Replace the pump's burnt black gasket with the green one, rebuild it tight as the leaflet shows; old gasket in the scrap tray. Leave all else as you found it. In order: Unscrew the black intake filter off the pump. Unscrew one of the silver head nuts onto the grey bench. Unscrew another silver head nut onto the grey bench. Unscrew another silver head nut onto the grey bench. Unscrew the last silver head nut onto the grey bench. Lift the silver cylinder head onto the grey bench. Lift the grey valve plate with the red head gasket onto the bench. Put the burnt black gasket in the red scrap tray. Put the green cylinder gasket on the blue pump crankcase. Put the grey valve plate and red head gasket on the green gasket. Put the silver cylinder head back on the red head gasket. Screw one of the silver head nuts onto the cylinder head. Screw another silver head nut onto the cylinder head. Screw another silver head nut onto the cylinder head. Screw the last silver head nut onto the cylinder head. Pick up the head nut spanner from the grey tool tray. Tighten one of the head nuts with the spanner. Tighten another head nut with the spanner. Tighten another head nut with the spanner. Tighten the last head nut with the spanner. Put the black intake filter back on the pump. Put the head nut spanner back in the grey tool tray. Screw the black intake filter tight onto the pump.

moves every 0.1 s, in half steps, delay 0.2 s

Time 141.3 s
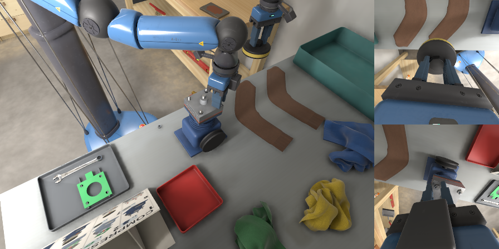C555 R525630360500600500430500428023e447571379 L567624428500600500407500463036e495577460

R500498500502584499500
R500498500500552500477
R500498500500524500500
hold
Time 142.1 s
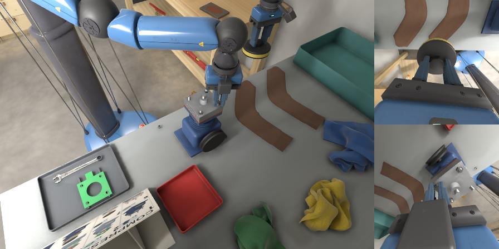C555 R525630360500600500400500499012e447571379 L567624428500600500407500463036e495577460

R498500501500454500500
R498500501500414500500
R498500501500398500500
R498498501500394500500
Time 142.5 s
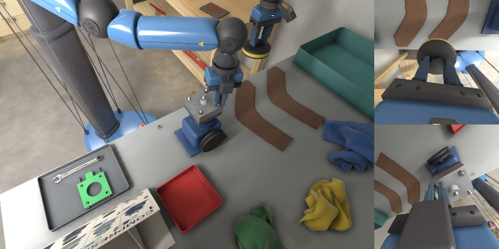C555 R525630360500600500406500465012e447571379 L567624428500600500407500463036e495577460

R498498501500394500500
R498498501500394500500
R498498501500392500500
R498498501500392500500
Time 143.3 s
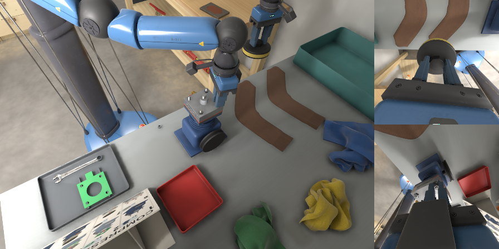C555 R525630360500600500542500409012e447571379 L567624428500600500407500463036e495577460

R498498501500394500500
R498498501500394500500
R498498501500394500500
R498498501500392500500
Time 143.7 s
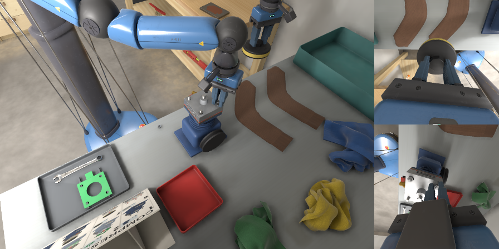C555 R525630360500600500595500469012e447571379 L567624428500600500407500463036e495577460

R498498501500392500500
R498498501500394500500
R498496501500394500500
R498494501500402500500
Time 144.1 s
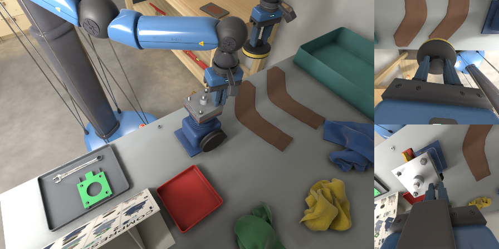C555 R524630360500600500587500549012e447571379 L567624428500600500407500463036e495577460

R500494500500440500500
R500498500500480500500
hold
hold
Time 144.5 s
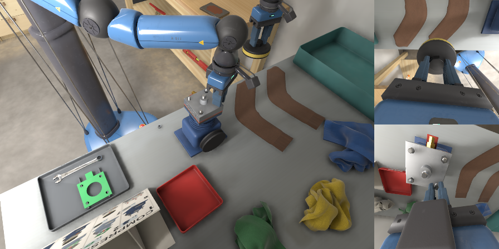C555 R525629360500600500555500583012e447571379 L567624429500600500407500463036e495577460

R497484499
R497466499
R496456501
R489454502500506500500
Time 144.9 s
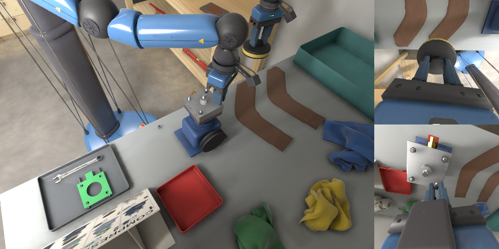C555 R524626360500600500555500583012e447571379 L567624428500600500407500463036e495577460

R466468506500534500500
R441486508502566499500
R427500509500584493500
R423506510500590488500
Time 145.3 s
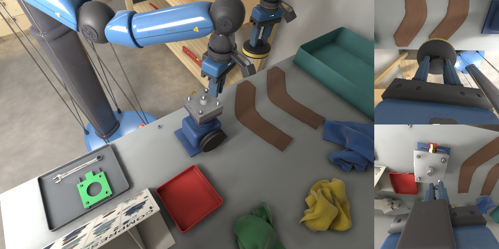C555 R517619361501600500575499566012e441579380 L568624429500600500407500463036e495577460

R423516510503592486500
R426524508505594485500
R432536509508596490500
R436546508511594498500
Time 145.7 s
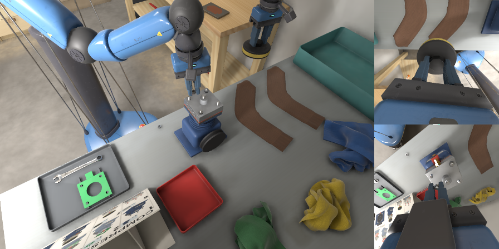C555 R501622363512599497599489502012e424597384 L567624428500600500407500463036e495577460

R443558508512594507500
R449566507512594514500
R454574506510594515500
R457576507508594512500
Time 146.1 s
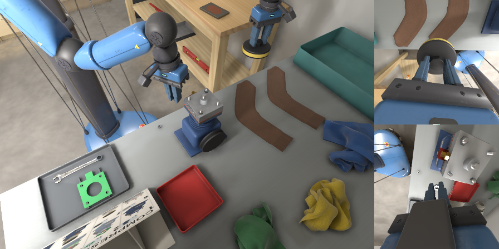C555 R488634365506600498575494434012e413605386 L567624429500600500407500463036e495577460

R457576507503594505500
R458576506501594502500
R458574506500594500500
R458574506499594498500
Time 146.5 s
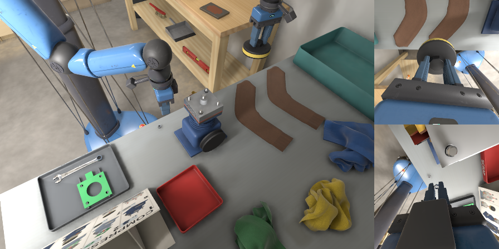C555 R479652366500600500512500401012e404609388 L567624428500600500407500463036e495577460

R460576505499594498500
R460576505500594500500
R461574506500594500500
R466570506499588498500
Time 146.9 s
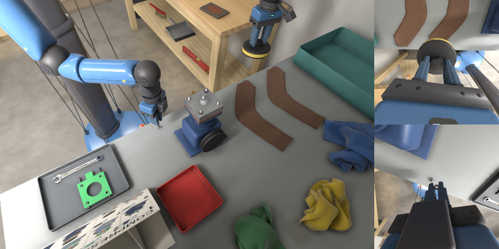C555 R470669367499600500443500418012e393613391 L567624429500600500407500463036e495577460

R476556504499556498500
R489538502
R498518501502502499500
hold
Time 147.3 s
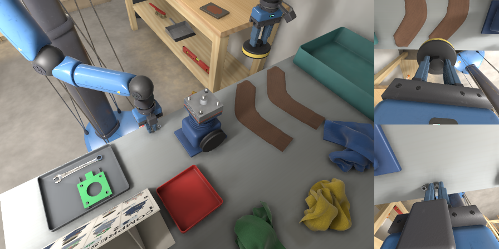C555 R464682368500600499414500449012e388614392 L567624428500600500407500463036e495577460

R500500500500500500500
hold
R500500500500500500514
hold
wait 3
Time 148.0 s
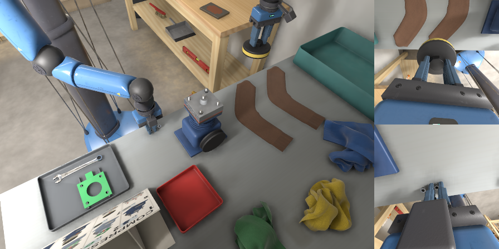C555 R464682368500600500414500449012e389614392 L567624429500600500407500463036e495577460

hold
hold
hold
R511462495500522500500
R527422490500548500500
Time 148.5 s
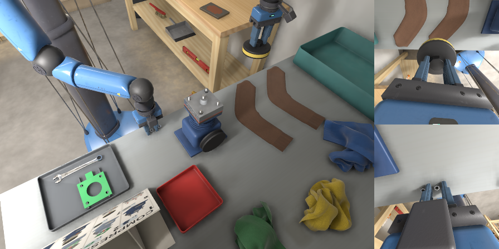C555 R464682368500600500414500449026e389614392 L567624428500600500407500463036e495577460

R537406488500566500500
R541406485500576500500
R544404483500580500500
R544402483500580500500
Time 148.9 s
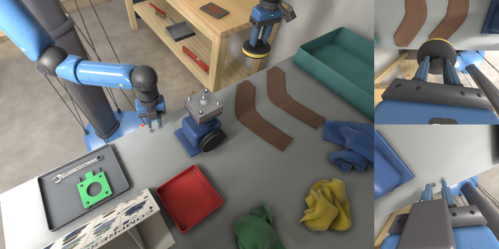C555 R472663366501600500400501494026e396612390 L567624428500600500407500463036e495577460

R544402483500580500500
R545404485501582497500
R553412482501582490500
R560424478500580488500
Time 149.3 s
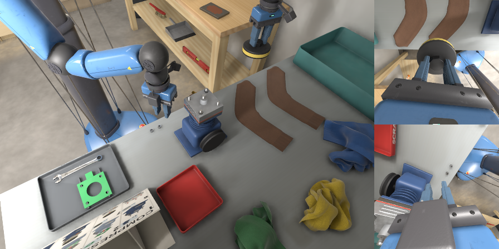C555 R482641362501600499416502554026e408607386 L567624428500600500407500463036e495577460

R571446473502580499500
R581464471505580508500
R591478467505582508500
R591488467502576503500
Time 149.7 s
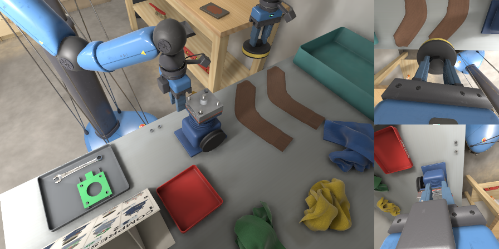C555 R498629356502600499463502593026e425596380 L567624429500600500407500463036e495577460

R556494480500546500500
R516496495
hold
hold
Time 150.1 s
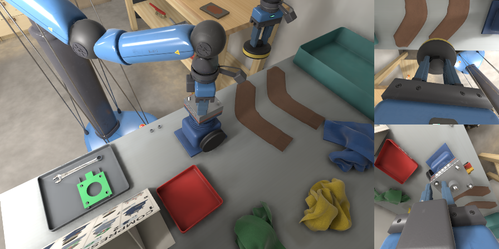C555 R511627351499600500499500600026e436584376 L568624428500600500407500463036e495577460

hold
R502502499500500500500
R502508499
R500516500
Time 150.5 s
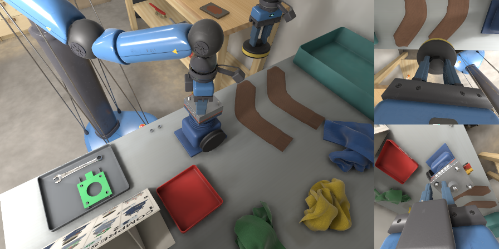C555 R510627352500600500498500600026e436584376 L567624429500600500407500463036e495577460

R497518502
R497516502
R498510501
R498504501
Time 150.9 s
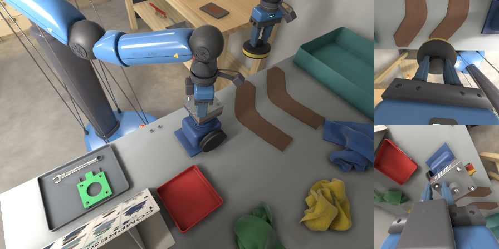C555 R510631352500600500498500600026e435585377 L567624428500600500407500463036e495577460

hold
hold
R500498500500500500474
hold
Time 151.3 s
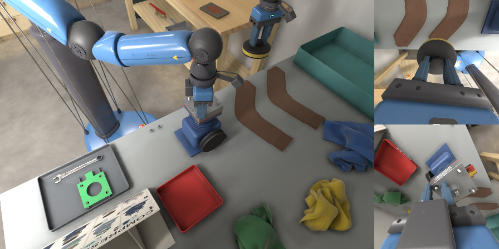C555 R510631352500600500498500600026e435585377 L567624428500600500407500463036e495577460

hold
hold
hold
hold
hold
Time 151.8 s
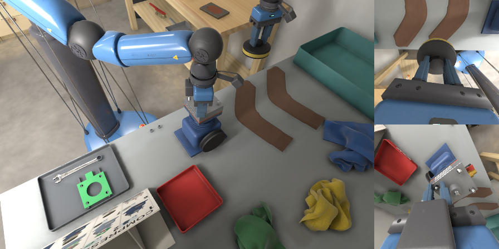C555 R510631351500600500499500600013e435585377 L567624428500600500407500463036e495577460

hold
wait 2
R498500501500452500500
R498500501500402500500
R499500503500386500500
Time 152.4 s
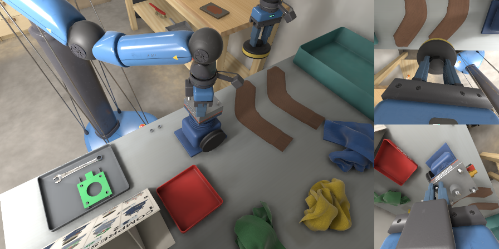C555 R510631351500600500483500599012e435585377 L567624428500600500407500463036e495577460

R499500503500386500500
R499500503501386502500
R498500504501386502500
R498500504500386500500
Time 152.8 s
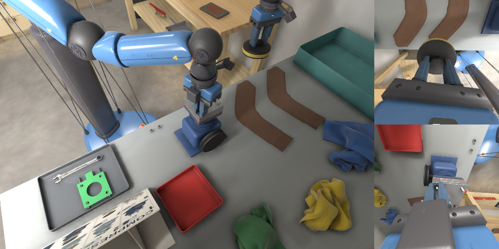C555 R510631351500600500414500550012e435585377 L567624428500600500407500463036e495577460

R498498504500384500500
R496498505501384502500
R496498505501386502500
R496498505501386502500
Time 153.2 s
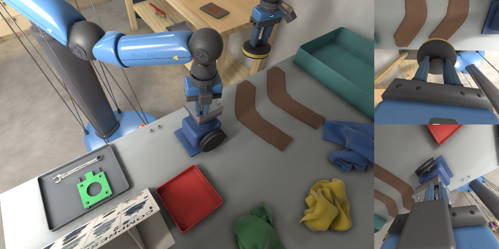C555 R511631351501600499406500465012e435585377 L568624428500600500407500463036e495577460

R495498503501386502500
R495498503501386502500
R495498503501386502500
R495498503498386501500
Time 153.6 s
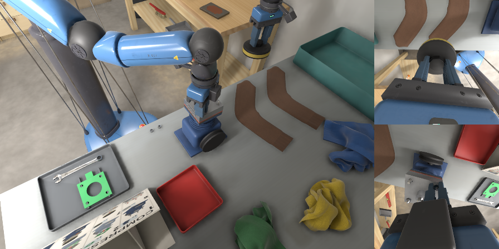C555 R511631351501600500467500405012e435585377 L568624428500600500407500463036e495577460

R494498502498386501500
R494498502501384502500
R494498502501386502500
R494498502498386501500
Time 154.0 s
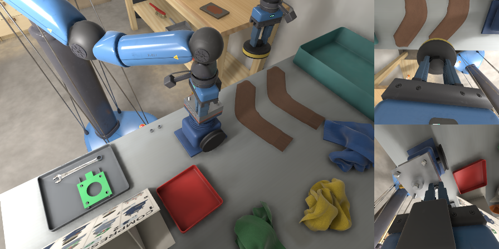C555 R511631352501600500553500415012e435585377 L568624428500600500407500463036e495577460

R494498499498386501500
R494498499500386500500
R494498499500386500500
R497498499498386501500
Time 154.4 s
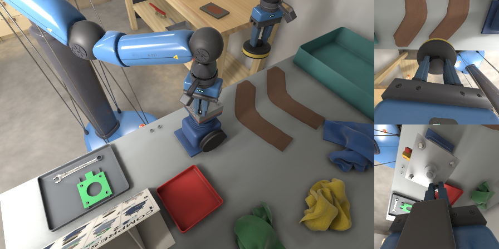C555 R510631352501600500599499486012e435585377 L568624429500600500407500463036e495577460

R497498499498386501500
R497498499500386500500
R497498499500394500500
R497498499500434500500
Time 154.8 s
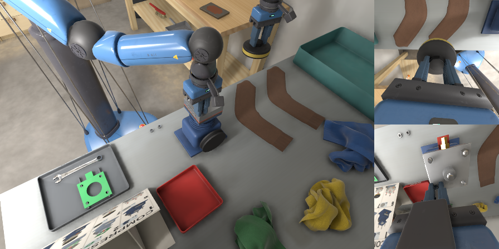C555 R510631352500600500574500568012e435585377 L567624428500600500407500463036e495577460

R497498499500478500500
hold
hold
R498500501500500500511
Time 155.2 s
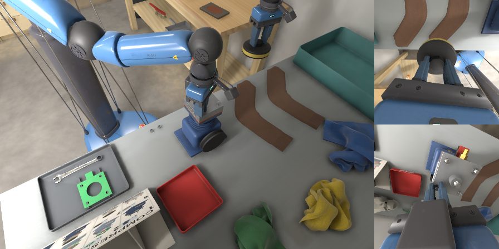C555 R510631352500600500550500586012e435586377 L567624428500600500407500463036e495577460

hold
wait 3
R500498500
R500498500500528500500
R500498500500574500500
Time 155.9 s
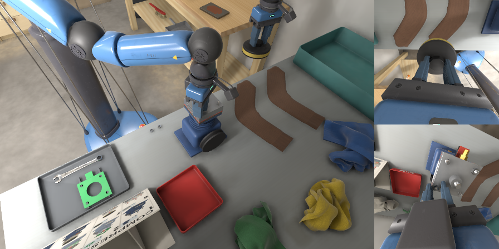C555 R510631352500600500551500586023e435586377 L567624428500600500407500463036e495577460

R500498500500606500500
R500498500500616500500
R498500501500616500500
R498500501500616500500
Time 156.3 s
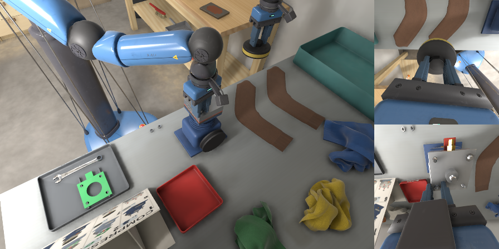C555 R510631352500600500591500542023e435585377 L567624428500600500407500463036e495577460

R497498499500616500500
R499498498500616500500
R500500500500616500500
R500500500500616500500
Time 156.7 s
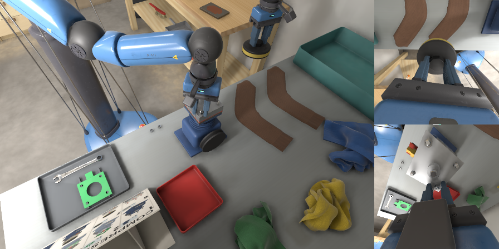C555 R510631352500600500590500456023e435585377 L567624428500600500407500463036e495577460

R498498501500616500500
R498498501500616500500
R500500500500616500500
R500500500500618500500
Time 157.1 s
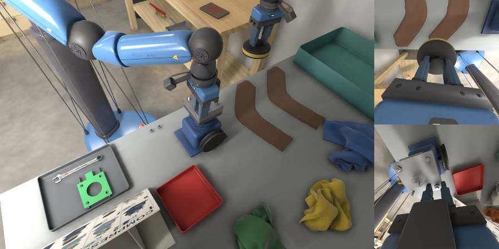C555 R510631352500600500522500402023e435585377 L567624428500600500407500463036e495577460

R500498500500616500500
R498498501500616500500
R498498501500616500500
R498500501500616500500
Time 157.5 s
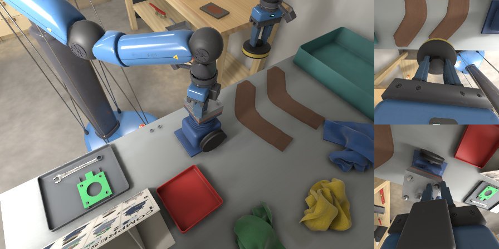C555 R510631352500600500437500422023e435585377 L567624428500600500407500463036e495577460

R500500500499616498500
R500500500499616498500
R498498501502618499500
R498498501502618499500
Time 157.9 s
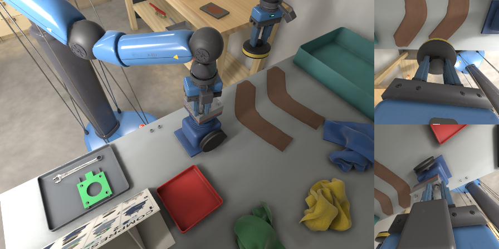C555 R510631352500600500400500501023e435585377 L567624428500600500407500463036e495577460

R499500498500608500500
R500500500500590500500
R500498500500562500477
R500498500500528500500
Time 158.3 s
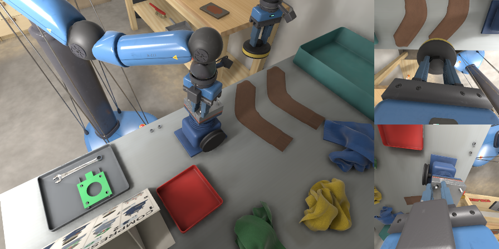C555 R510631352500600500435500576023e435585377 L567624428500600500407500463036e495577460

hold
hold
hold
hold
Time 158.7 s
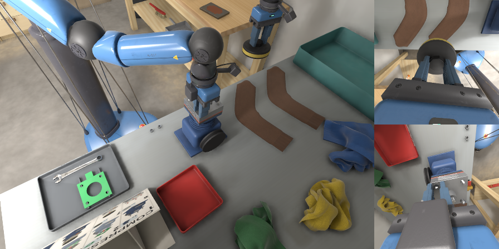C555 R510631351500600500451500587013e435585376 L567624428500600500407500463036e495577460

R497500502500474500500
R497498502500428500500
R497498502500396500500
R497498502500386500500
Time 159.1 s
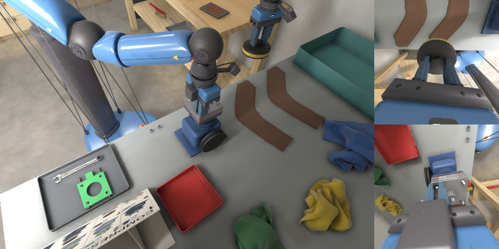C555 R510631351500600500438500578012e435585376 L567624428500600500407500463036e495577460

R497498502500386500500
R497498502500386500500
R497498502498386501500
R497498502498386501500
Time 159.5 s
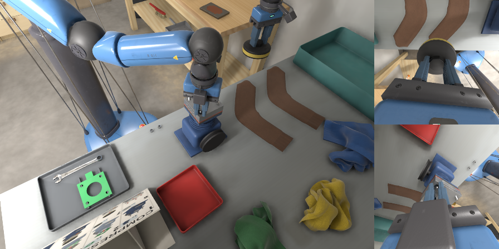C555 R510631351500600500400500504012e435585376 L568624428500600500407500463036e495577460

R497498502501386502500
R497498502501386502500
R497498502500384500500
R495498503500384500500
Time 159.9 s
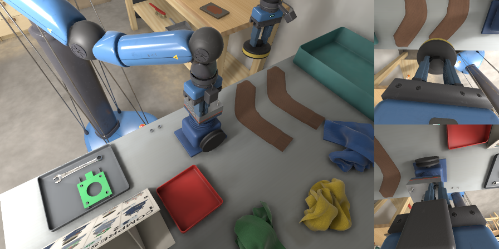C555 R510631351500600500432500426012e435585377 L567624428500600500407500463036e495577460

R495498503500386500500
R497498502499386503500
R496498501499386503500
R496498501500386500500
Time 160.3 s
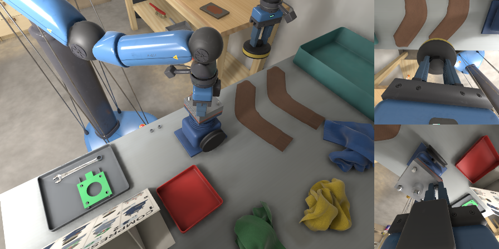C555 R510631351501600500513500401012e435585377 L568624428500600500407500463036e495577460

R496498501500386500500
R496498501500386500500
R496498501500386500500
R496498501500386500500
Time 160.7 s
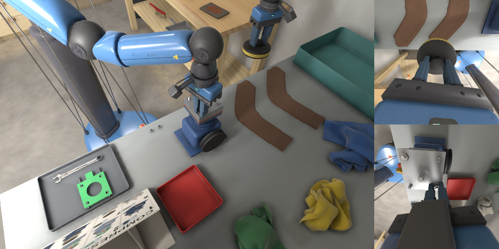C555 R510631352500600500584500446012e435585377 L568624429500600500407500463036e495577460

R496498501498386501500
R496498501498386501500
R496498501500386500500
R496498501500386500500
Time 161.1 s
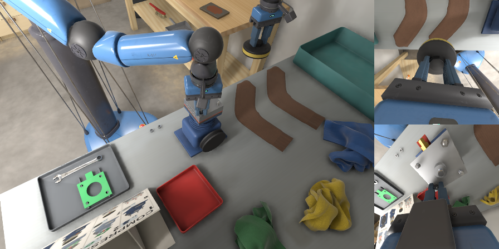C555 R510631352500600500595500530012e435585377 L568624428500600500407500463036e495577460

R497498502500412500500
R497498502501458502500
hold
hold
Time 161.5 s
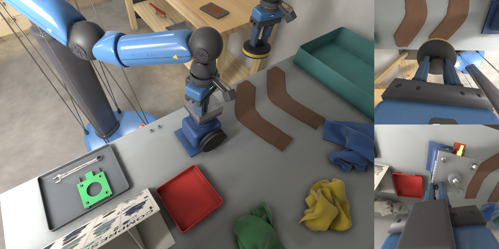C555 R510631352501600500552500585012e435585377 L567624428500600500407500463036e495577460

R497498502500500500511
hold
hold
hold
hold
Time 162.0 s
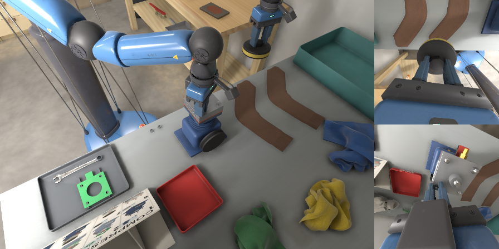C555 R510631352500600500551500586012e435585377 L568624428500600500407500463036e495577460

hold
R499500498500508500500
R501500497500550500500
R502500499500594500500
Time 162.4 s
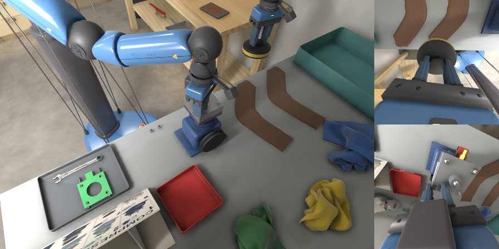C555 R510631352500600500551500586023e435585377 L567624429500600500407500463036e495577460

R500500500500612500500
R498498501500616500500
R498498501500618500500
R498498501500616500500
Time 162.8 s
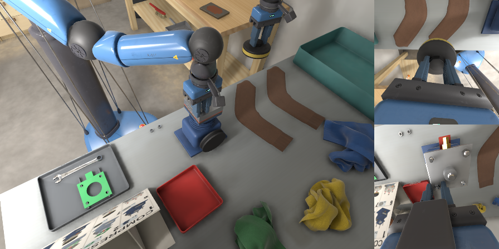C555 R510631352500600500595500532023e435585377 L567624428500600500407500463036e495577460

R498500501500616500500
R500500500500616500500
R500500500500616500500
R500498500500616500500
